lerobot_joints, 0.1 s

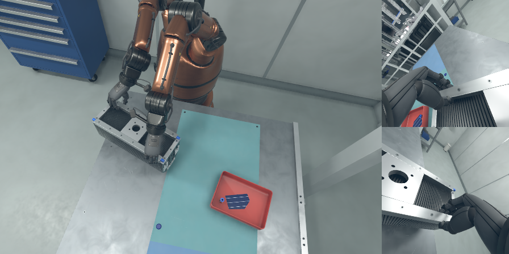R joints -50 71 -7 51 -42 52 71, 541 267 179, -1 6 -100, 100 -6 -2, 13, tips 2 27 103, 19 48 104, 4 56 107, -9 63 103. L joints -3 40 -49 81 6 23 19, 552 510 171, 5 -6 -100, -61 -79 2, 12, tips 2 -20 104, 19 -41 104, 4 -49 106, -10 -56 104. Torso joints 116. Camera 677 834 949, -35 -38 -86, -82 57 9
{"right_j1.pos": -49.8, "right_j2.pos": 70.6, "right_j3.pos": -7.0, "right_j4.pos": 51.4, "right_j5.pos": -41.6, "right_j6.pos": 52.3, "right_j7.pos": 70.6, "right_grip.pos": 16, "right_thumb_x.pos": 2.3, "right_thumb_y.pos": 26.5, "right_thumb_z.pos": 103.5, "right_index_x.pos": 19.0, "right_index_y.pos": 47.8, "right_index_z.pos": 103.7, "right_middle_x.pos": 4.4, "right_middle_y.pos": 55.7, "right_middle_z.pos": 106.6, "right_ring_x.pos": -9.3, "right_ring_y.pos": 63.4, "right_ring_z.pos": 103.0, "left_j1.pos": -3.2, "left_j2.pos": 39.5, "left_j3.pos": -49.0, "left_j4.pos": 81.0, "left_j5.pos": 6.1, "left_j6.pos": 22.7, "left_j7.pos": 19.1, "left_grip.pos": 16, "left_thumb_x.pos": 1.9, "left_thumb_y.pos": -20.2, "left_thumb_z.pos": 103.5, "left_index_x.pos": 18.9, "left_index_y.pos": -41.4, "left_index_z.pos": 103.6, "left_middle_x.pos": 3.7, "left_middle_y.pos": -49.3, "left_middle_z.pos": 105.8, "left_ring_x.pos": -9.6, "left_ring_y.pos": -55.7, "left_ring_z.pos": 104.2, "t1.pos": 116.4}

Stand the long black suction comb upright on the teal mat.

{"right_j1.pos": -51.5, "right_j2.pos": 66.6, "right_j3.pos": -4.5, "right_j4.pos": 55.3, "right_j5.pos": -44.3, "right_j6.pos": 53.8, "right_j7.pos": 72.4, "right_grip.pos": 0, "right_thumb_x.pos": 16.2, "right_thumb_y.pos": 61.4, "right_thumb_z.pos": 86.6, "right_index_x.pos": 17.1, "right_index_y.pos": 35.1, "right_index_z.pos": 97.7, "right_middle_x.pos": 4.0, "right_middle_y.pos": 42.6, "right_middle_z.pos": 100.5, "right_ring_x.pos": -10.3, "right_ring_y.pos": 55.9, "right_ring_z.pos": 101.1, "left_j1.pos": -7.1, "left_j2.pos": 34.3, "left_j3.pos": -53.7, "left_j4.pos": 86.2, "left_j5.pos": 3.8, "left_j6.pos": 22.0, "left_j7.pos": 19.6, "left_grip.pos": 0, "left_thumb_x.pos": 15.9, "left_thumb_y.pos": -58.9, "left_thumb_z.pos": 86.7, "left_index_x.pos": 15.9, "left_index_y.pos": -28.2, "left_index_z.pos": 96.4, "left_middle_x.pos": 4.0, "left_middle_y.pos": -39.2, "left_middle_z.pos": 99.8, "left_ring_x.pos": -9.6, "left_ring_y.pos": -44.9, "left_ring_z.pos": 100.2, "t1.pos": 116.1}
